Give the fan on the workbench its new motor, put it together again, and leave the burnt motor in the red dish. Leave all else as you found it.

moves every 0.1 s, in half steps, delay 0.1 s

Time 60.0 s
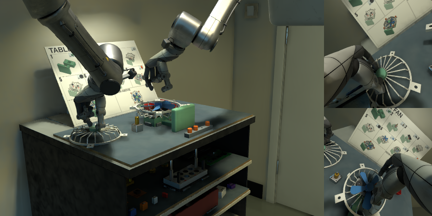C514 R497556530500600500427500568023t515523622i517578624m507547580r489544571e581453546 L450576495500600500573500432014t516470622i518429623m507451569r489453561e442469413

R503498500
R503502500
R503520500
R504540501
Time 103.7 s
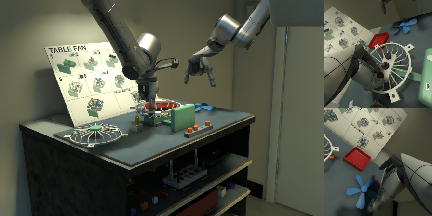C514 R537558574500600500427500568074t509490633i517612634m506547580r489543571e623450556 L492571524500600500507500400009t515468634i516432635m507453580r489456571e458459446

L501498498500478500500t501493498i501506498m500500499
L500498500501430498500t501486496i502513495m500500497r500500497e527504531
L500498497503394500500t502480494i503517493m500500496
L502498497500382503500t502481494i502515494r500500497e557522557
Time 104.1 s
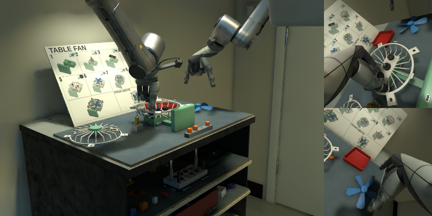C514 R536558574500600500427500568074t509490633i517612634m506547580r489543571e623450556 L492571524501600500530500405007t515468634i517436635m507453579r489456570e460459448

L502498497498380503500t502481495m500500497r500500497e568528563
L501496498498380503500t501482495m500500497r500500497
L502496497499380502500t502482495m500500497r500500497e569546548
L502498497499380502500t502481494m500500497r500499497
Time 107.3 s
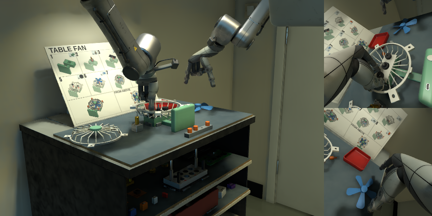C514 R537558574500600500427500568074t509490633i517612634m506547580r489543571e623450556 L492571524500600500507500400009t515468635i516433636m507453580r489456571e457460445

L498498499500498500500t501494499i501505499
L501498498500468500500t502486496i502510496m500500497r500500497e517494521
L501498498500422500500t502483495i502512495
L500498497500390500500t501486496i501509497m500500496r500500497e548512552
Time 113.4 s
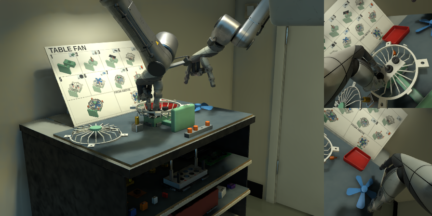C514 R537558574500600500427500568074t509490633i517612634m506547580r489543571e623450556 L493570525499600500540500408015t515472634i517430636m507452569r489455561e462459451

L496500492501530498500m500500503r500501506
L498498496m500500502r500500504
Lm500500502
Lm500500502
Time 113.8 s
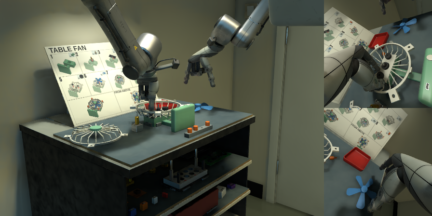C514 R536558574500600500427500568074t509490633i517612634m506547580r489543571e623450556 L492571524499600500507500400015t515471634i516428636m507452574r489457569e458459446

Lt500498500i500504500m500501505r500500501
Lt501495500i500506500
L500498500500500497500i500507500
Lt501496500i501507500
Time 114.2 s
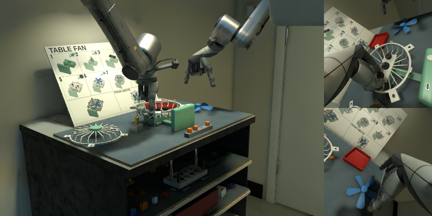C514 R536558574500600500427500568074t509490633i517612634m506547580r489543571e623450556 L492571524500600500507500400012t515470634i517430636m507453578r489457571e458459446

L500498497500498500500t500498499i500503499
Lt501490497i502509496m500500499r500500498
L500500497500488500500t502483495i503516494m500500496r500500497
L501498498500446500500t501486496i502513495r500500497
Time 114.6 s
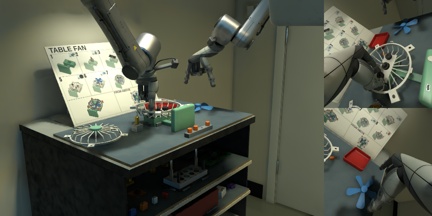C514 R536558574500600500427500568074t509490633i517612634m506547580r489543571e623450556 L492571524501600500508500400008t515468634i517434636m507453580r489457571e458459446

L501496498502404501500t501491498i501508498m500500496r500500497e538510542
L501498498502384501500t501489497i501508497m500500497r500500497e552518553
L501498498499380502500t501487496i501510497m500500497r500500497e563528559
L501498498498378503500t502485496i502512496m500500497r500499497
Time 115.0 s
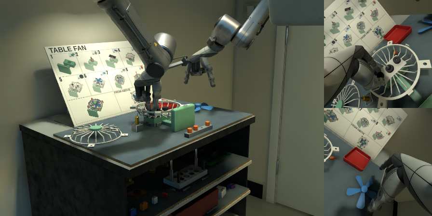C514 R536558574500600500427500568074t509490633i517612634m506547580r489543571e623449556 L492571524502600501562500421007t516468634i517436635m507453575r489457567e464461452

L502496497498380503500t502483495i502513496m500500497r500499497e569544551
L502496497499380504500t502481494i503515494m500500497r500499497
L502498497498392503500t502481494i502516494m500500497r500499497e569546538
L502496497499434502500t502481494m500499497
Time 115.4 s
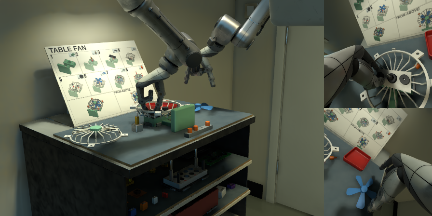C514 R536558574500600500427500568074t509490633i517612634m506547580r489543571e623450556 L492571524501600501600499498006t516467634i517436635m507453571r489456563e477470461

L502496497499476502500t502482494i502517494r500499498
Lt502483495r500498499
Lt502483495m500499499
Lt501488497i502512496
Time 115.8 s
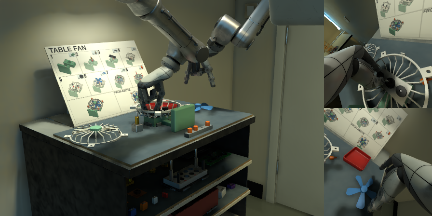C514 R536558574500600500427500568074t509490633i517612634m506547580r489543571e623449556 L492571524500600500596500527006t516466634i517435635m507452568r489454560e482473464

Lt501493498i501508498
L503496500t501493498
Lt501493498
Lt501492498i502510497
Lt501491498i502512496
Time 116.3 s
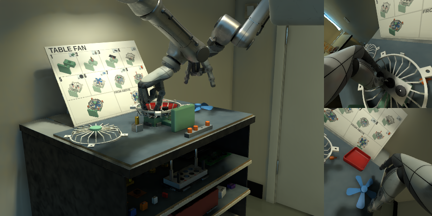C514 R536558574500600500427500568074t509490633i517612634m506547580r489543571e623449556 L492571524500600500596500527007t516466634i517434636m507451568r489453560e482473464

Lt501489497i502514495
Lt501486496i502516494
Lt501491498i502511497
Lt500498500i500502500
L501498498500514500500t500501500i500499500
L500498500500558500500
L498498499501600498500t500501500i500500499e446460471
L498494496501618498500t500502500
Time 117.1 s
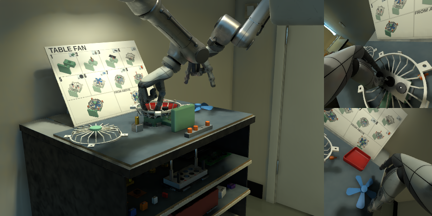C514 R537558574500600500427500568074t509490633i517612634m506547580r489543571e623449556 L492571524499600500600501509009t516467634i516431636m507451567r489453560e480471463

L499492494501620498500t499504500i500497500e438452460
L499496494501620498500t499504499e440458454
L501498496501620498500t500503500i500497500m500500501
L500500497501620498500t500501500i500498500m500500502r500502505e442488440
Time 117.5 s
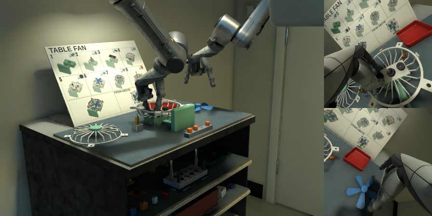C514 R536558574500600500427500568074t509490633i517612634m506547580r489543571e623450556 L492570525499600500571500430014t515471634i517430636m507451567r489453560e467461455

L498504493500606497500t500499501m500502508
L496502492500562497500m500502508r500501506
L495500494501522496500t500499500m500501504r500501506
Lm499500502
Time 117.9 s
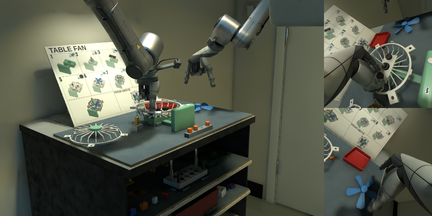C514 R536558574500600500427500568074t509490633i517612634m506547580r489543571e623450556 L493571524499600500508500400014t515471634i517428636m507453574r489455565e459459446

L500498497m499500502r500501504
Lm500499504r500501502
Lt500497500i499503500m500500504
L500498497500498500500t501496500i500505500
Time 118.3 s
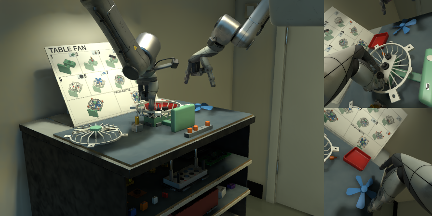C514 R537558574500600500427500568074t509490633i517612634m506547580r489543571e623450556 L492571524501600500507500400014t515471634i517428636m507453577r489456571e458460445

Lt501496500i500506500
L501498498t500501500i501506500
Li501506500
L501498498502498501500t501494499i501506498r500500499
